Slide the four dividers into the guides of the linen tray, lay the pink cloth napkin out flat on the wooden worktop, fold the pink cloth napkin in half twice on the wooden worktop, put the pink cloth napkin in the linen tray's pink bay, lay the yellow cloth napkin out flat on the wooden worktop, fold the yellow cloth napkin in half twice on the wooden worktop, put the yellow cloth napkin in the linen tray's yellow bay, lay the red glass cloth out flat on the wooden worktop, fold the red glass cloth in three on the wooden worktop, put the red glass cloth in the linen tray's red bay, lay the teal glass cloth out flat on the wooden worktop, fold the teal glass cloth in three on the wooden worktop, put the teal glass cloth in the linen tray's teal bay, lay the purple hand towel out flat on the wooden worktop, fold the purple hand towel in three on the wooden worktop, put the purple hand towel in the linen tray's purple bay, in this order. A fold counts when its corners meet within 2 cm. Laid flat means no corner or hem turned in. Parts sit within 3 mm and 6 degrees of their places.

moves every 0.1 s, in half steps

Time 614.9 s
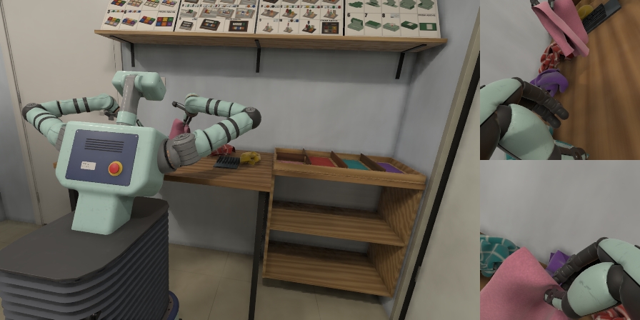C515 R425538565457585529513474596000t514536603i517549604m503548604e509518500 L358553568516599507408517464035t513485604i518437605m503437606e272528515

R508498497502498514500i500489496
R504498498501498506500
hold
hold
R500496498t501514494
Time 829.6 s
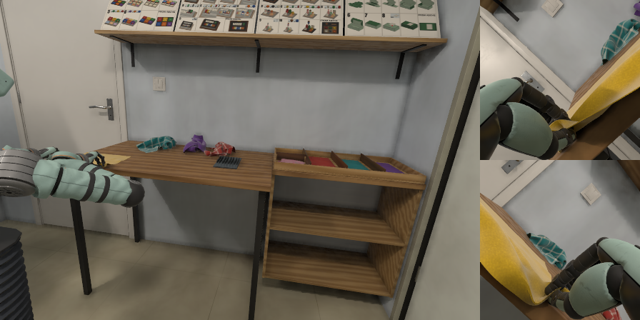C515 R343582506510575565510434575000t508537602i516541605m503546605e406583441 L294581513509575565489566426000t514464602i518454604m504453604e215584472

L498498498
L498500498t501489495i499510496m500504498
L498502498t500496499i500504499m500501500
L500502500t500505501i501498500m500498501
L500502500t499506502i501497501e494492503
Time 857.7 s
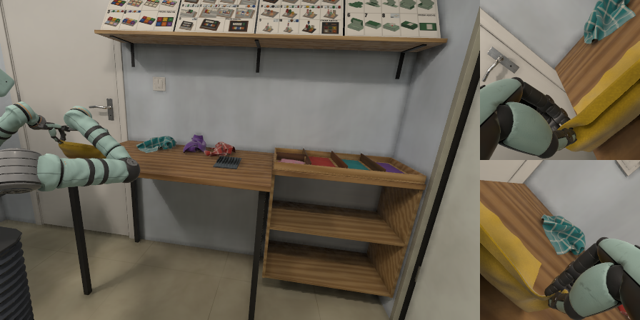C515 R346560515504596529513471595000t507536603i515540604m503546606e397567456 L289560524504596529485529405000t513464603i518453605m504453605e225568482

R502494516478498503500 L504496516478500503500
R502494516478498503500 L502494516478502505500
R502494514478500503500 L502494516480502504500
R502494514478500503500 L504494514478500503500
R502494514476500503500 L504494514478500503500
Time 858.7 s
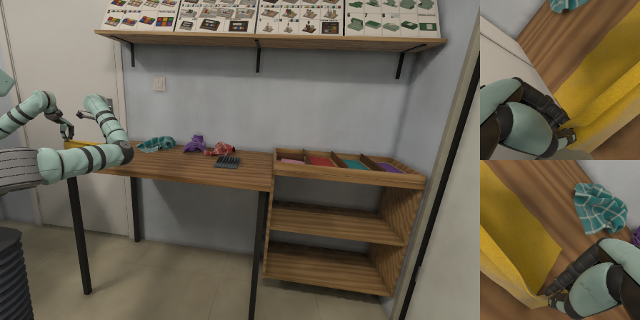C515 R347560523499599485513515598000t507536603i515540605m503546606e389552462 L291559532497599486484486402000t513464603i518453605m504453605e234554485

R500496502494500501500
R500496498
hold
L500496496
hold
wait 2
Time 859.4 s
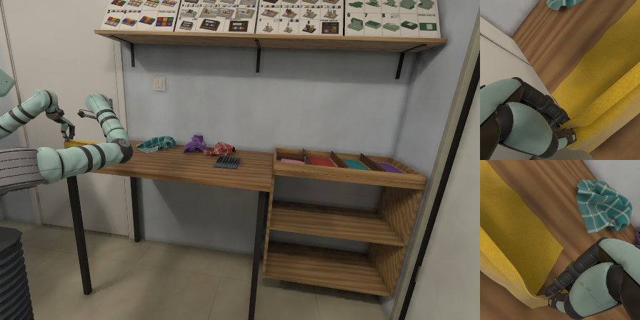C515 R347560524498598483513517598000t507536603i515540605m503546606e388551463 L291559532497599484484484403000t513464603i518453605m504453605e234553486

R499496494 L499496494 B502500500
R499496488 L499496488 B504500500
R498498486 L498498486 B506500500
R498498484 L498498482 B507500500
R498496480 L496496480 B509500500
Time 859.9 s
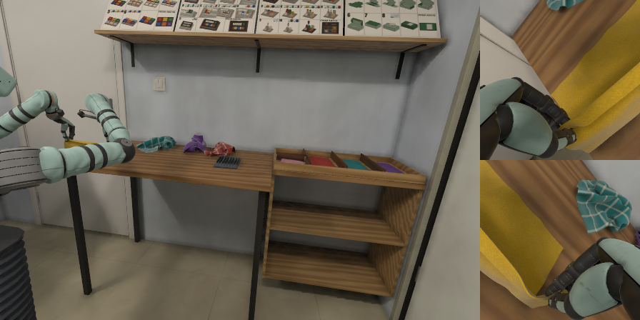C515 R347560524498599483513517598000t507536603i515540605m503546606e390551464 L292559532497599484484484403000t513464603i518453605m504453605e233553488

R497496474 L495496476 B511500500
R495496474 L495496474e494504499 B512500500
R495496472 L497496472 B513500501
R496496468e509504495 L496496470 B514500501
R496496468 L494496468 B515500500
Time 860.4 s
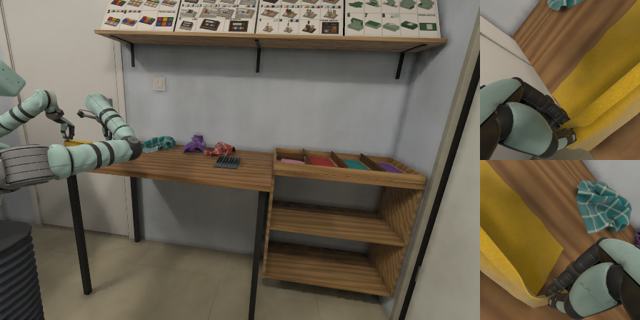C515 R346560524499599483513517598000t507536603i515540605m503546606e395550469 L291559532497599484484484403000t513464603i518453605m504453605e229551494

R496496468 L494496466 B515500500
R496496466 L496496466 B516500500
R494496466 L496496466 B516500500
R496496468 L494496468 B516500500
R496496468 L494496466 B515500500
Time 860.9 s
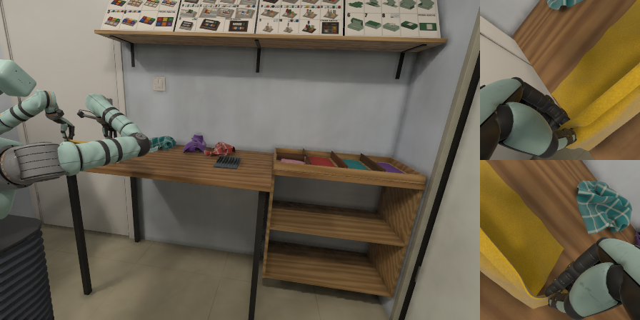C515 R346560524499599483513517598000t507536603i515540605m503546606e401547475 L291560532497599484484484403000t513464603i518453605m504453605e225548501

R494496468 L496494468 B514500501
R496496470 L496494470e496500498 B514500501
R497496472 L497496472 B513500500
R497496476 L497498476 B511500500
R497496478e502504500 L495496478 B510500500
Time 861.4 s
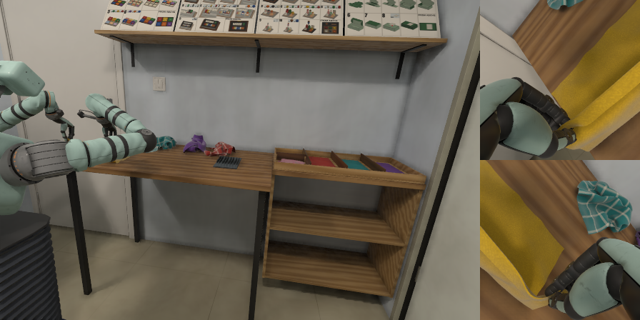C515 R346560524499599483513517598000t507536603i515540605m503546606e405543480 L291559532497599484484484403000t513464603i518453605m504453605e222545507

R496494480 L496494480 B509500500
R498496484 L498498486 B507500500
R499496488 L499496488 B505500500
R499496492 L499496490 B503500500
R499496494
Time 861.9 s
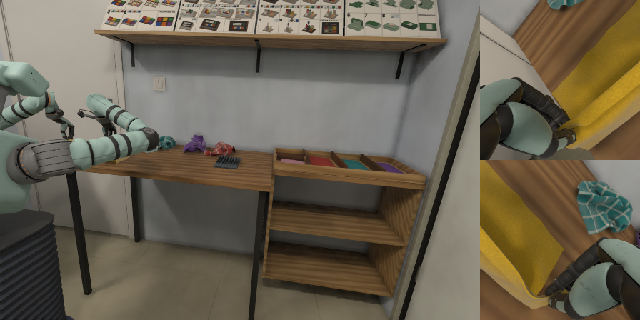C515 R346560524498598483513517598000t507536603i515540605m503546606e407543482 L291559532497599484484484403000t513464603i518453605m504453605e221544510

hold
L500496498
hold
hold
R501498506496500500500 L501500506494500501500
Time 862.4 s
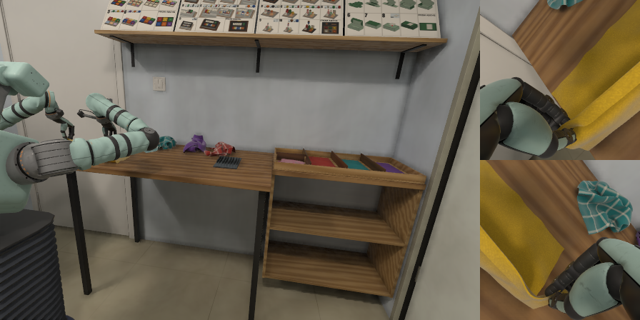C515 R346560524498598482512518598000t507536603i515540605m503546606e407543482 L291559532497599483484483403000t513464603i518453605m504453605e221544510

R502500514490500501500 L502502514488500501500e508500503
R503502522482502502500 L502502520484500502500e513492505
R505504526478502505500 L503502526480498502500
R505504526478500505500 L505504528478498503500
R505504526478500503500e479490511 L505504528476500505500
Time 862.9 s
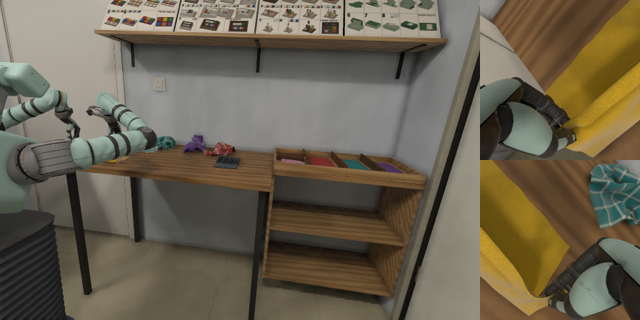C515 R347561531495593464512536592000t507536603i515540605m503546606e403543485 L292561539494594465486465408000t513464603i518453605m504453605e225542511

R503504526478502503500 L505504528476500505500
R503504526478502505500 L505504528478498503500e533490506
R506510530478500505500 L506510530478498503500e533494508
R506512532480500502500e468492518 L504512530480500502500
R506516532480500502500 L504514530480500502500
